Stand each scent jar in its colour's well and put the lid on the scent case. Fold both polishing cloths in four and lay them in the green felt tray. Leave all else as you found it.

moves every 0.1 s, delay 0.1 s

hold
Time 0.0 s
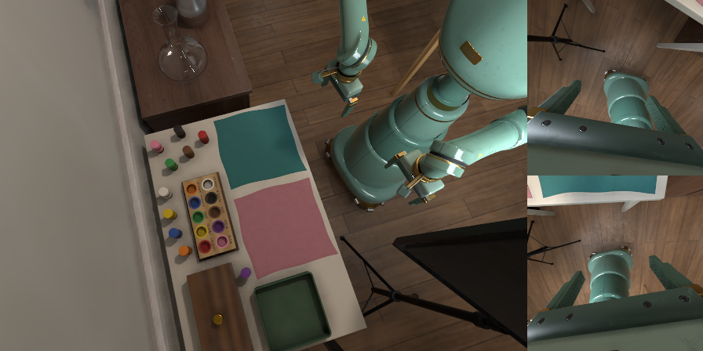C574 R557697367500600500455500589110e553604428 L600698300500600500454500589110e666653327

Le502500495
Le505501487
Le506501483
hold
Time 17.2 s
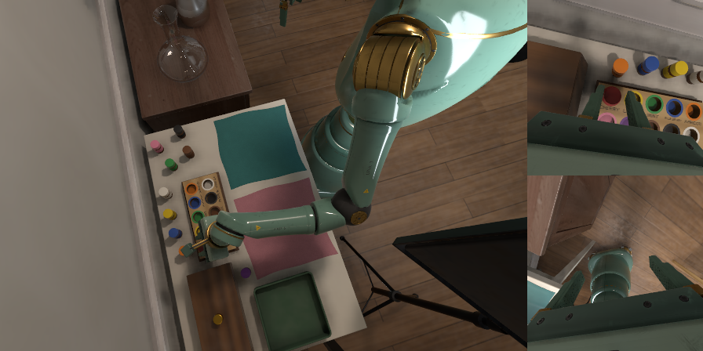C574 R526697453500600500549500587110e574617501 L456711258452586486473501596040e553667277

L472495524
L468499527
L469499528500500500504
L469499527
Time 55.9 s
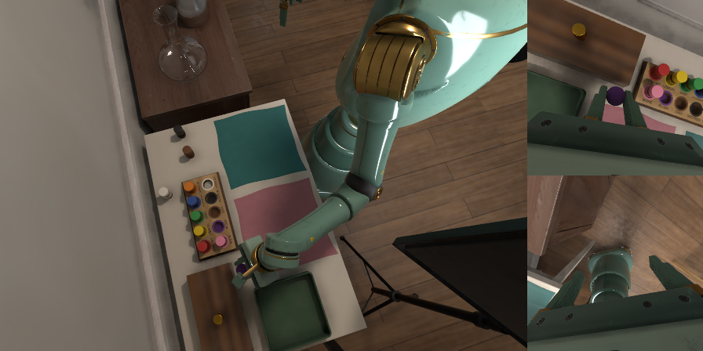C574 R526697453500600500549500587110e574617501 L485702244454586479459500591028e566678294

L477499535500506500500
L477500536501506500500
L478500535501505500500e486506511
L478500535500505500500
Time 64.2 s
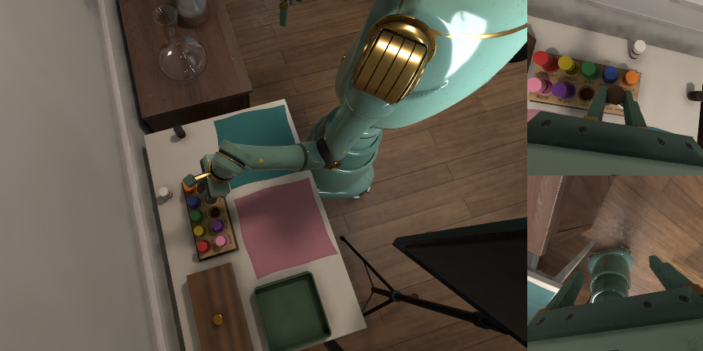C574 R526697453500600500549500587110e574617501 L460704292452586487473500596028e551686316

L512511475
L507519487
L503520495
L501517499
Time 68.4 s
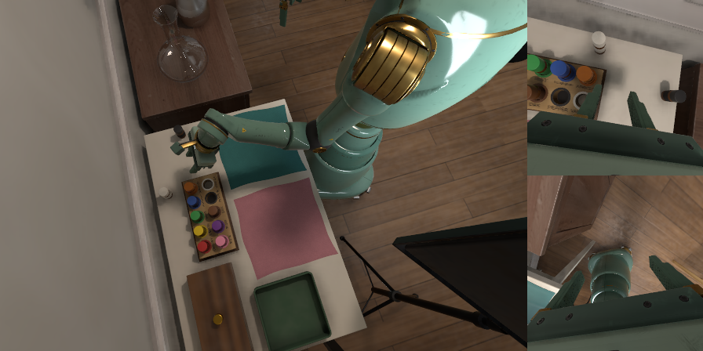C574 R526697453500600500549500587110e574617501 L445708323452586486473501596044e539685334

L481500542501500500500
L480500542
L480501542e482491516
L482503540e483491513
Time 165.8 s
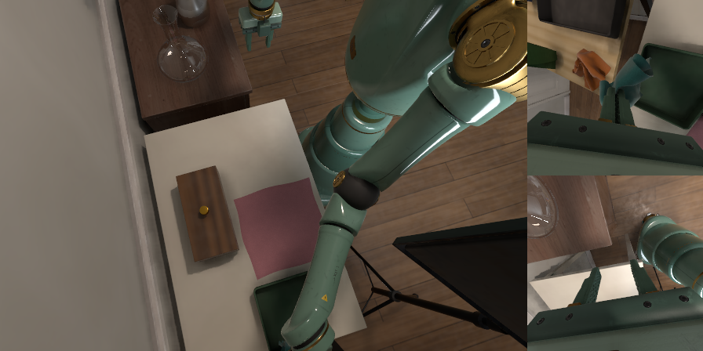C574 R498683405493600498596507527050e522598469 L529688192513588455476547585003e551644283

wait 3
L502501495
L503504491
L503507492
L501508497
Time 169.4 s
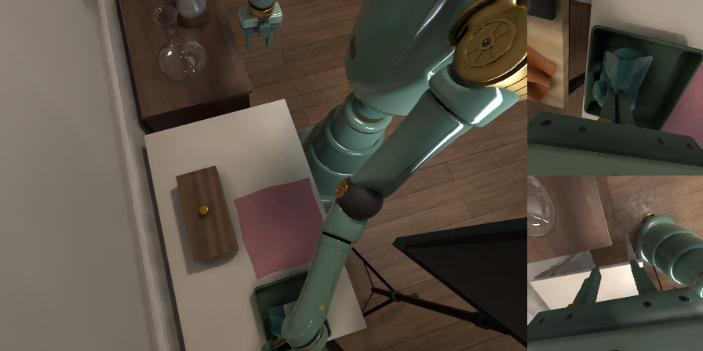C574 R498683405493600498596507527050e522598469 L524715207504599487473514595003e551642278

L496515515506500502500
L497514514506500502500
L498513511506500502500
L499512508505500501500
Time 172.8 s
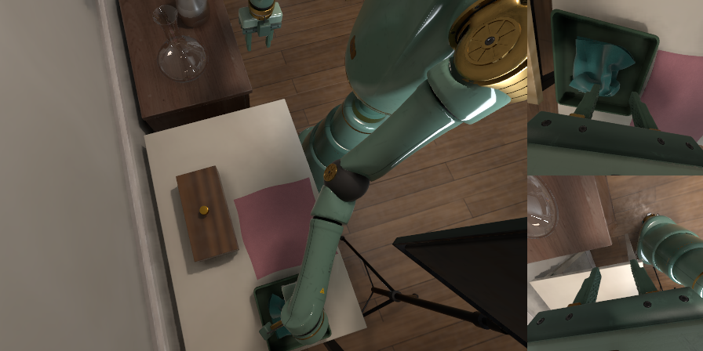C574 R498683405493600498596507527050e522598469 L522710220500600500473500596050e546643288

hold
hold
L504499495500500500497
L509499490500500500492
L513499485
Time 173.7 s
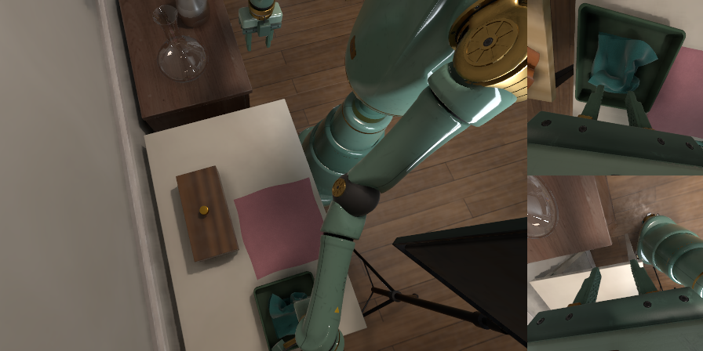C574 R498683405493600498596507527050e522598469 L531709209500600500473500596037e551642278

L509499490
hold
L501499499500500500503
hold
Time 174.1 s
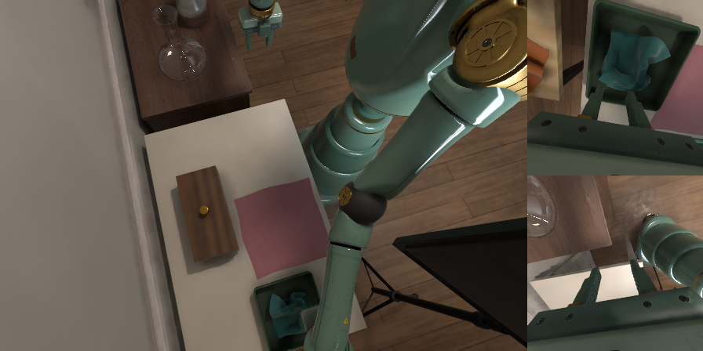C574 R498683405493600498596507527050e522598469 L533709207500600500473500596038e552641275

L500500500500500500497
L501500500
hold
hold
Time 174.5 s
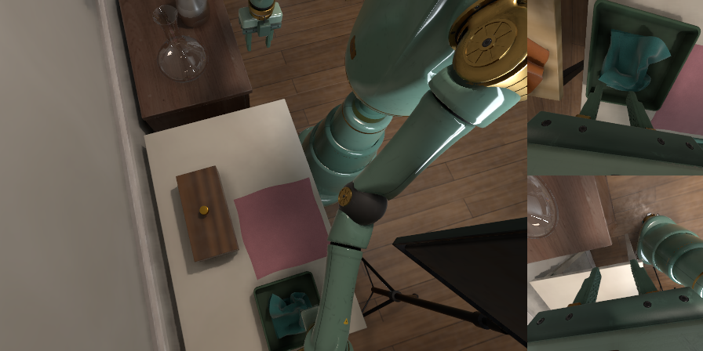C574 R498683405493600498596507527050e522598469 L534709207500600500473500596040e552641275

L500500500500500500505
hold
R501500500
R501505500e499504500 L500505500e498505501
R501514501e498513500 L500513500e499515501
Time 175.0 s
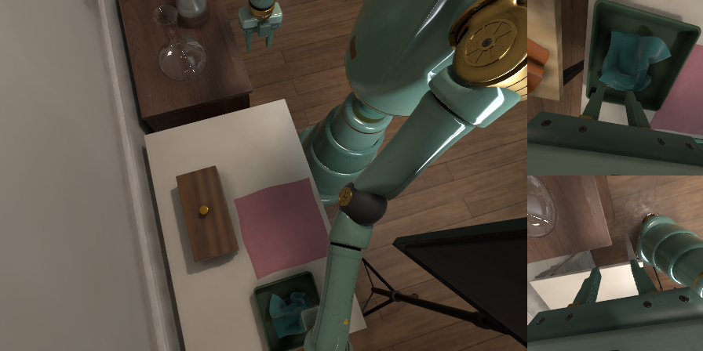C574 R498683405493600498596507527050e522598469 L533709207500600500473500596035e552641275

R500521501500500499500e498520501 L500520501e501523501
R499523500e498523500 L500523500e502524500
R500522500e498522500 L500523500e503523499
R501518500e498519501 L501519500e502523500
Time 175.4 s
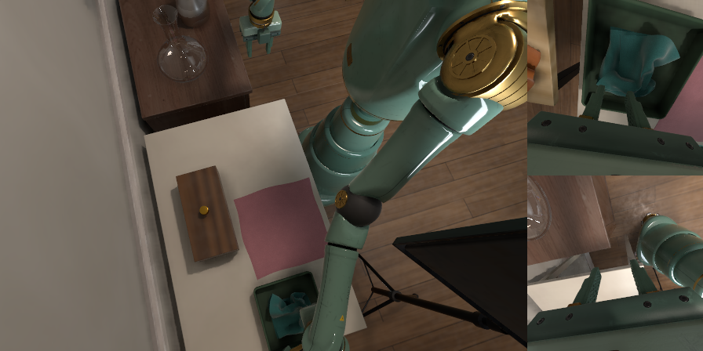C574 R498693405494600498596506527050e521608469 L533718207500600500473500596035e553651275

R500511500e498513502 L501511500e500518502
Le500508501
hold
hold
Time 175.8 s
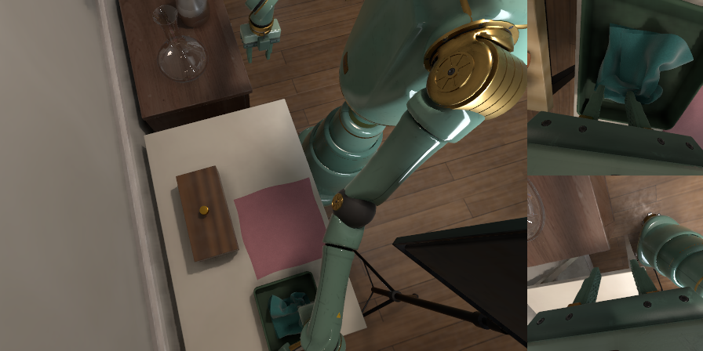C574 R498697405494600498596507527050e520611469 L533722207500600500473500596035e553656275

hold
hold
L498504500
L496508499500500501500
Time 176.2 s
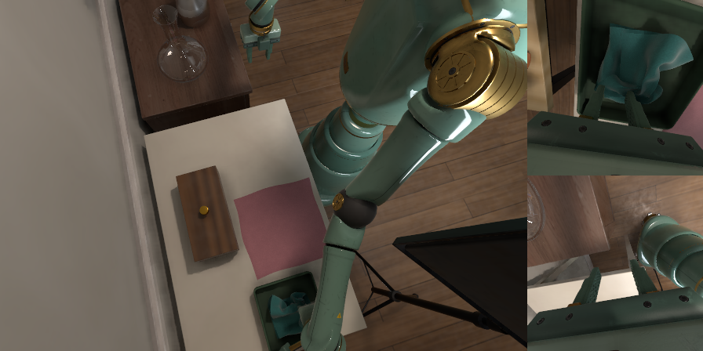C574 R498697405494600498596506527050e520611469 L533723207500600500473500596035e553656275

L497509499
L499508500
L500508500
L501507500
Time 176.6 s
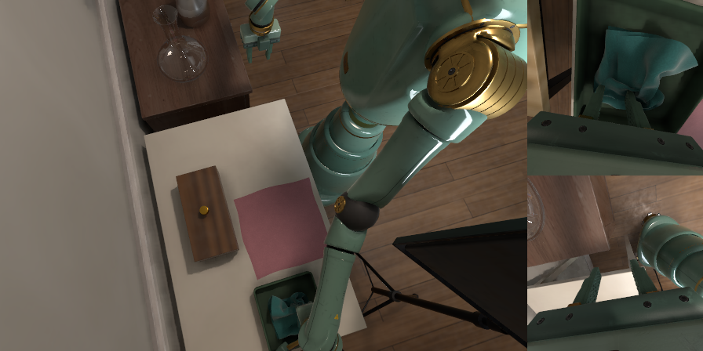C574 R498697405494600498596507527050e520611469 L532726206500600500473500596035e554655273

L501508500
L500505499
L500504500500500500494
hold
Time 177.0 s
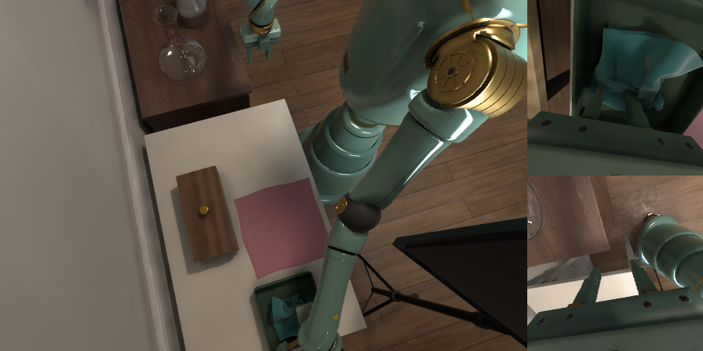C574 R498697406494600498596507527050e520611469 L532728206500600500473500596035e555655273

L500504501
hold
L500504502500500500493
hold
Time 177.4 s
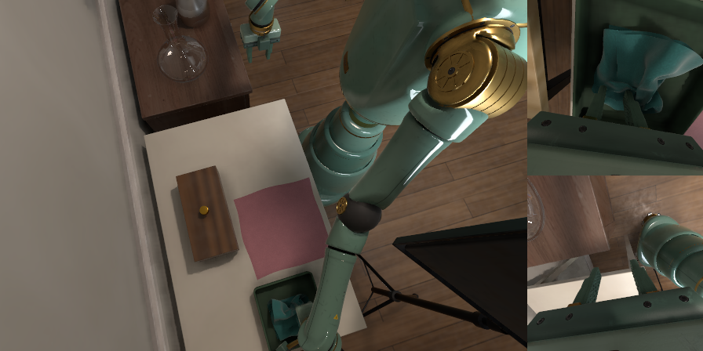C574 R498697405494600498596507527050e520611469 L532728206500600499472501596023e555655273

L500504502501500500492
hold
L500504502501500500493
hold
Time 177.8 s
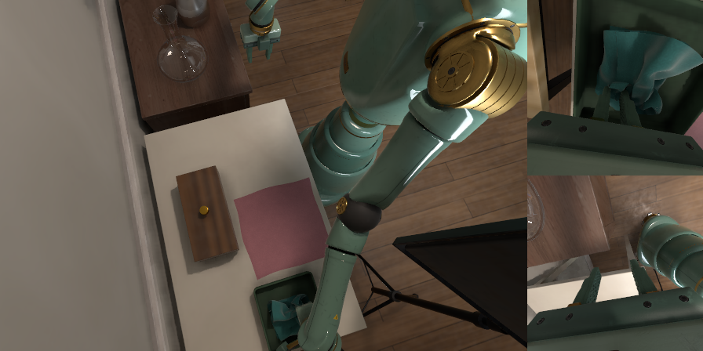C574 R498697405494600498596507527050e520611469 L532728206500600499472501596011e555655273

L500504503501501500494
hold
hold
hold
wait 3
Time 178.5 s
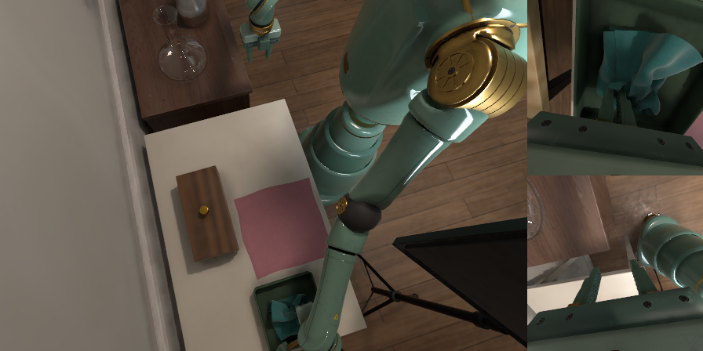C574 R498697406494600498596507527050e520611469 L532728206500600499473501596007e555655273

hold
L500498503500500500500
L499491504498500501500
L498484504496500501500
L499477504496500500500
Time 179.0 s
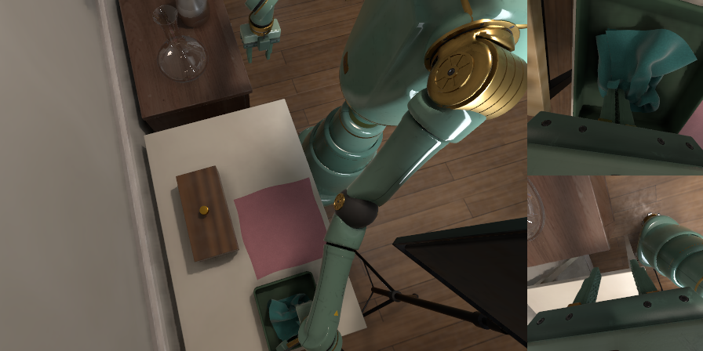C574 R498697405494600499596506527050e520611469 L532724207499600496473503596003e553657278

L499474505495500500500
L498475507495500501500
L496476509495500501500
L496477511494500501500
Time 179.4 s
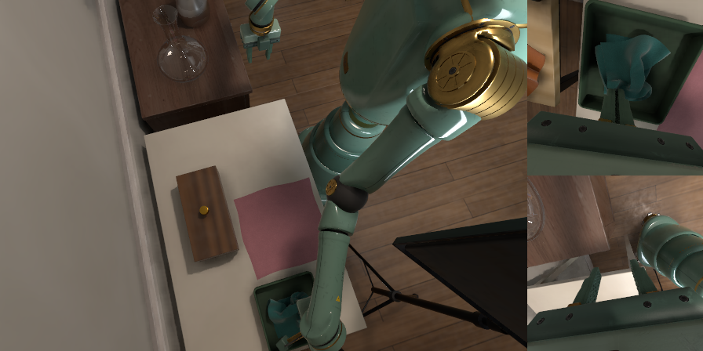C574 R498697405494600499596506527050e520611469 L531713210498599488473511596003e549660286

L496478513494500501500
L495478514494500501500
L494480515495501501500
L495482517496501502500
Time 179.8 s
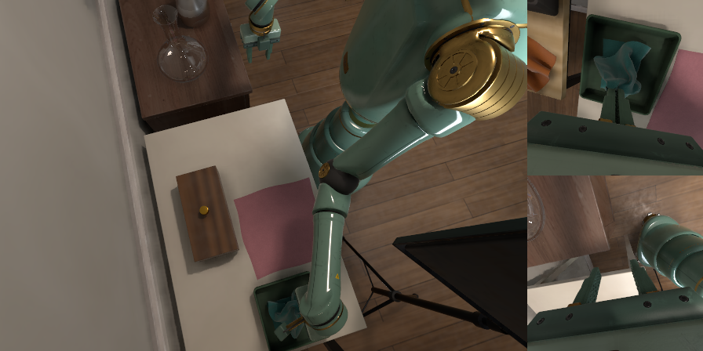C574 R498697405494600498596506527050e520611469 L528704216496598479473519595003e546662296

L495484519497500503500
L494486521498500503500
L494489520499501503500
L495492518500501502500
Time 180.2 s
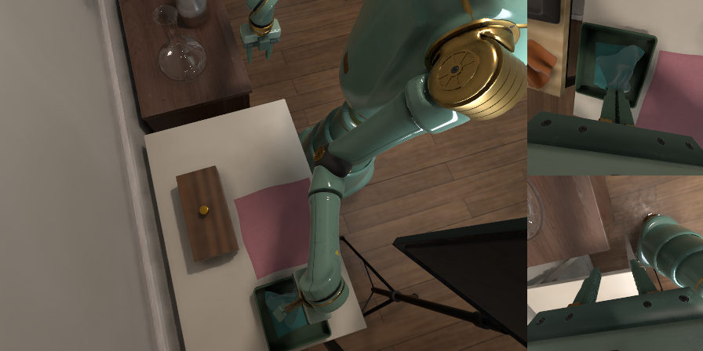C574 R498697405494600498596506527050e520611469 L526697224491597476473521594003e544662306

L497494514500501502500
L498495510
L499497505500500501500
L499499502
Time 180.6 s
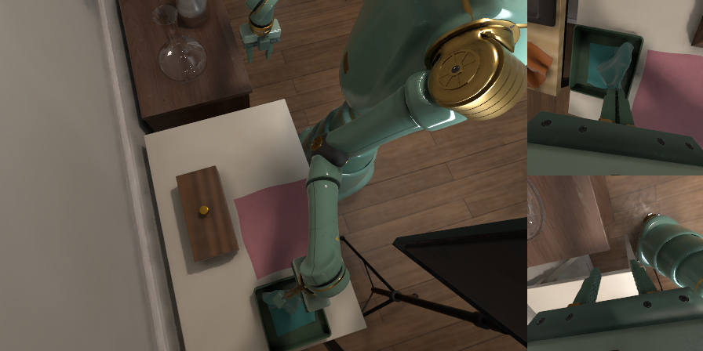C574 R498697405494600498596506527050e520611469 L525695229488596475473521594003e543662311

hold
hold
hold
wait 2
Le512507495
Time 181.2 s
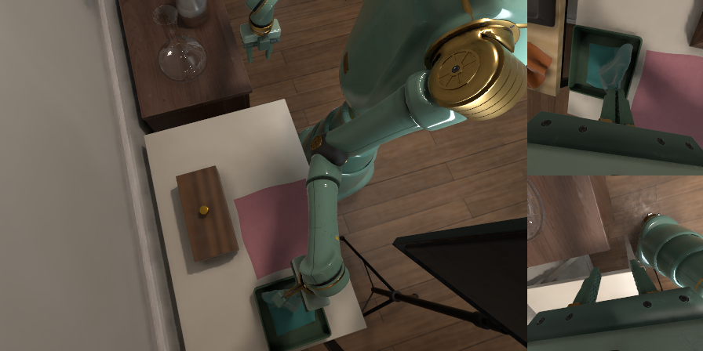C574 R498697405494600498596506527050e520611469 L525695229488596476473521594003e543662311

Le528515489
R501499500 L501500499e536517484
Le539514480
Le540511478
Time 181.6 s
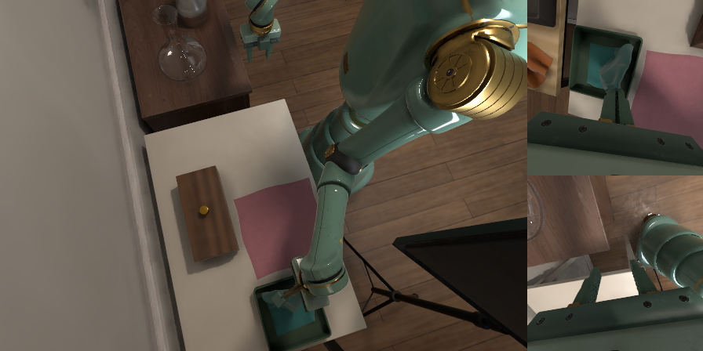C574 R498697405494600498596506527050e520611469 L525695229489596475473521594003e557668305

L500499500e541508475
Le542505471
Le543500468
L499501506e531499481
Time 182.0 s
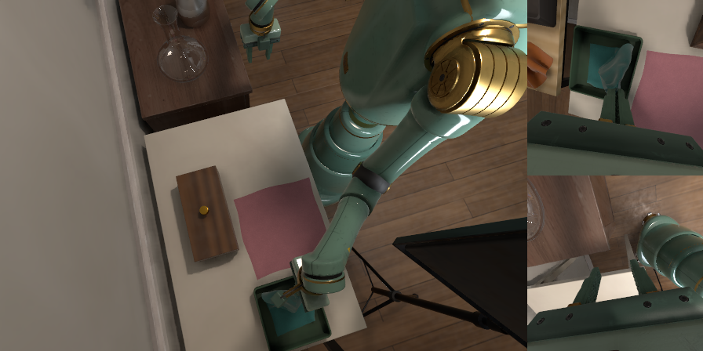C574 R498697405494600498596506527050e520611469 L525695229489596475473521594003e574670292

L496502515502501502500e514501500
L493503526503501504500
L491503533503500504500
L491504536503500504500
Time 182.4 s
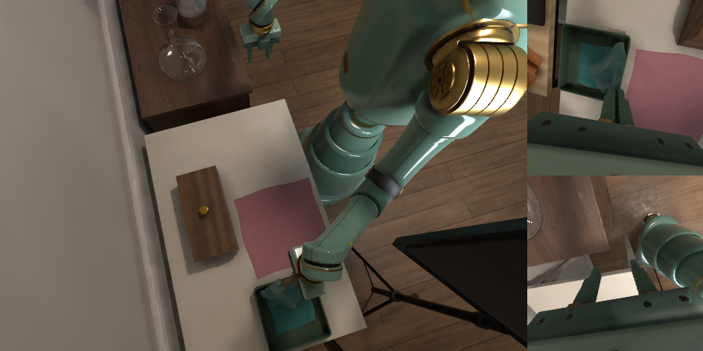C574 R498697405494600498596506527050e520611469 L522696239485596478473517595003e578671297

L491505537503501504500
L491505537504501504500
L490504538504500504500
L490503538503500503500
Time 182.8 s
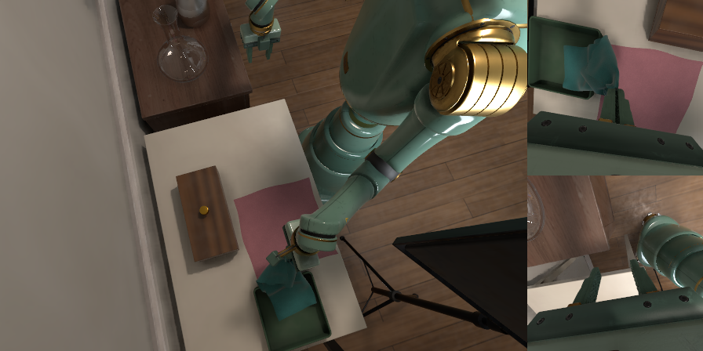C574 R498697405494600499596506527050e520611469 L518698255479596483472511596003e580673308

L491503538503501503500
L491503537504501504500e508501520
L491503537504500504500e514500510
L491504537503500504500e519500501
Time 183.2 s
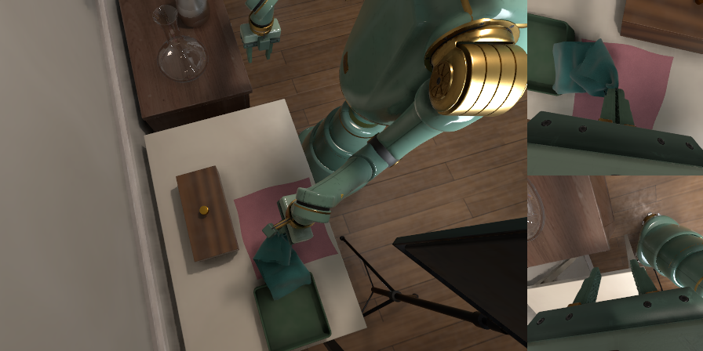C574 R498697405494600498596506527050e520611469 L513700272474596488473505596003e583673317

L491504538503500504500e520500496
L491504538504500503500e515499494
L490504538504501501500e508499497
L490505537504501501500e504499498
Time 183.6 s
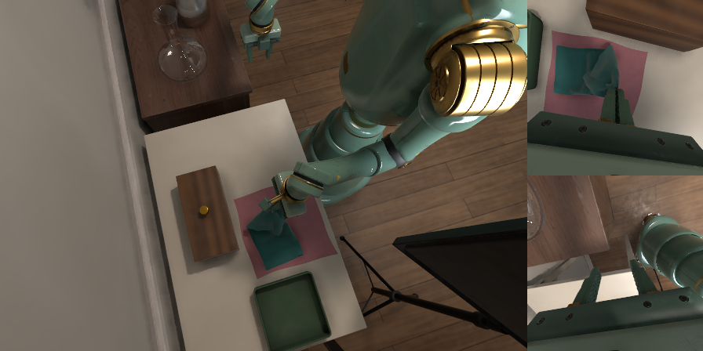C574 R498697405494600498596506527050e520611469 L509702289470595492473499596003e590673315

L490505537504500500500e500500504
L490505537504500500500e498500504
L490504538504500500500e497500502
L490505538504501500500e496500505
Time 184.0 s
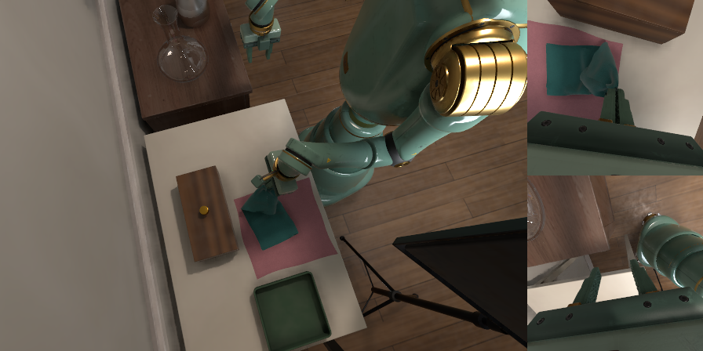C574 R498697405494600498596506527050e520611469 L505704305470595497472494596003e589673317

L490505537503501500500e494500502
L490506537503500500500e493501501
L490507536504500499500e490501503
L489510536504501498500e487500504
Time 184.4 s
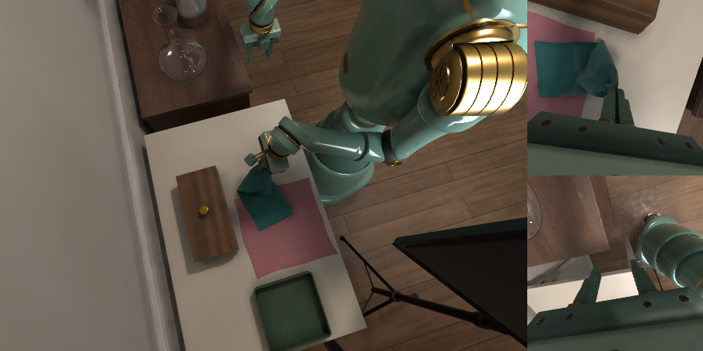C574 R498697405494600498596506527050e520611469 L500707321471596502473490596003e586673318

L489512535503501497500e484499503
L489513535503501497500e482499502
L489514534503501497500e481499505
L488514533503501496500e479498505
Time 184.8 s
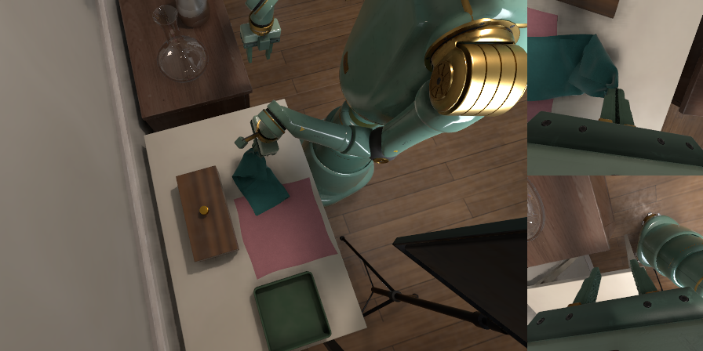C574 R498697405494600498596506527050e520611469 L495713337476597506473488596002e578673320

L488514534503500496500e478497507
L488515533503500496500e476496505
L488516532503501495500e474495503
L489515529502501495500e475494506
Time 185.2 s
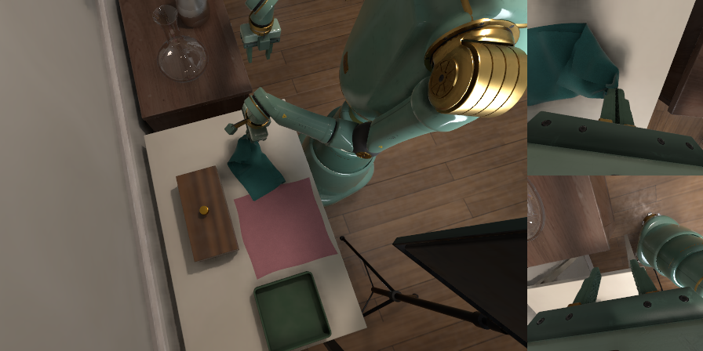C574 R498697405494600498596507527050e520611469 L490720351483598509473486595003e567671322

L490514526502501496500
L492511521502501497500
L495507516501501498500
L497504509501500499500
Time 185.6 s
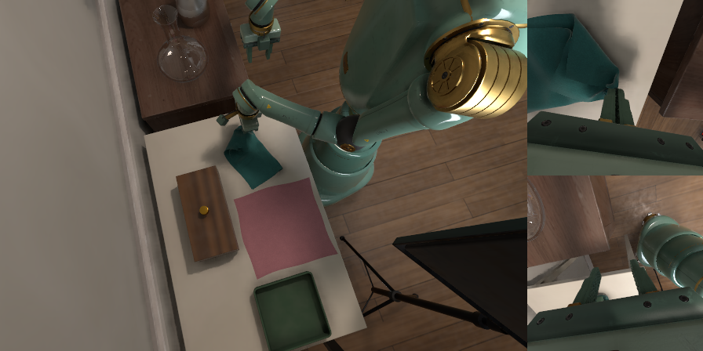C574 R498697405494600498596506527050e520611469 L486725361489599511473486595003e559668327

hold
hold
hold
L500502502500500500506
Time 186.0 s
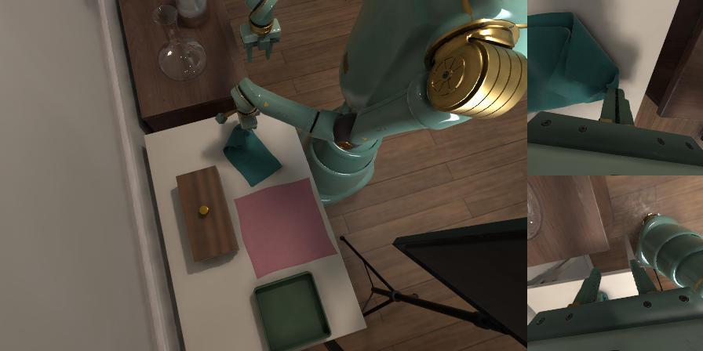C574 R498697405494600498596506527050e520611469 L486725361489599512473486595003e559668327

L499504504500500500517
L498503506
L498501507500500500512e493498498
L498499507
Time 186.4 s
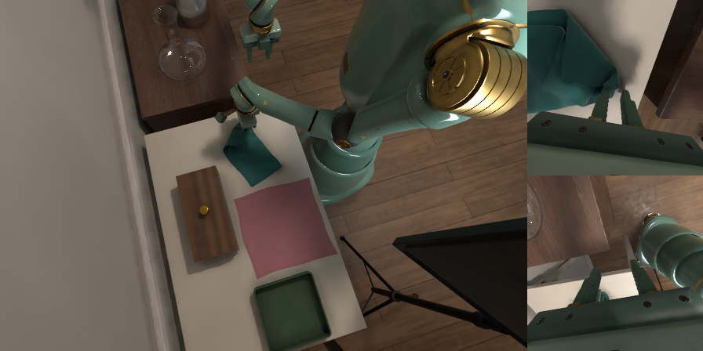C574 R498697405494600498596506527050e520611469 L485727364489599511473486595032e557667327

L499497506500500500504
L499491506
L499485504500501500500e498499500
L501481500499504501500e500500497
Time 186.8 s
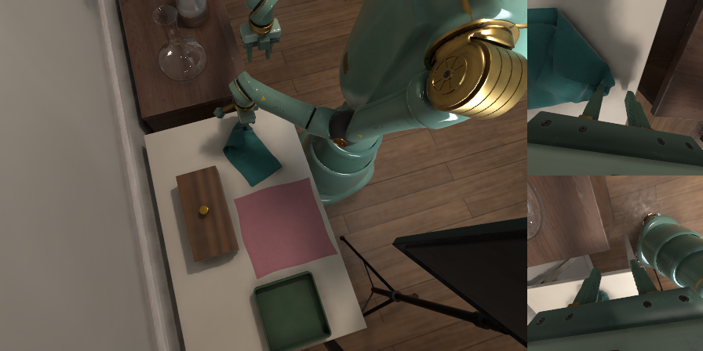C574 R498697406494600498596506527050e520611469 L485723366489599511473486595036e556667328

L503480496497507502500e503501498
L506478493496511502500
L508478491495515503500
L511484486494516502500
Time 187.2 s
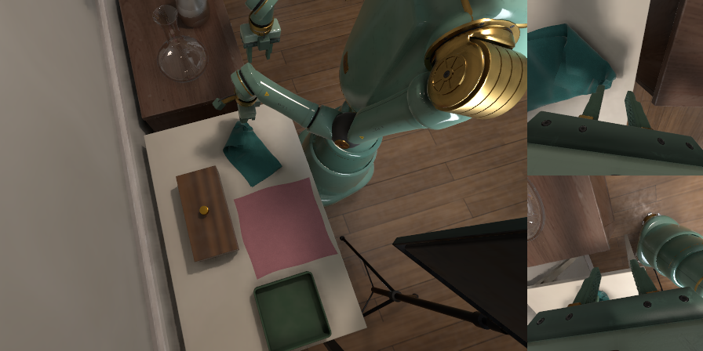C574 R498697405494600498596506527050e520611469 L487714364487599508490491599036e558668326

L514493482494516501500
L515499480495517501500
L515500479495517501500
L516501479495516501500
